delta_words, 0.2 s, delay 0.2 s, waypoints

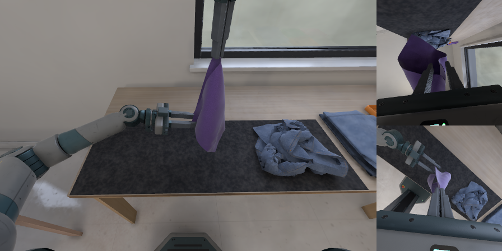R 77 183 411, 0 100 0, 85 0 52, 2. L 38 465 430, 98 17 7, -7 0 100, 34. Base. Head 0 49. Camera 649, 0 75 66, 100 0 0

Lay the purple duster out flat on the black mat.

R right 0 tipaway 0 close 2 L right 0 tipaway 0 close 34 B500500500
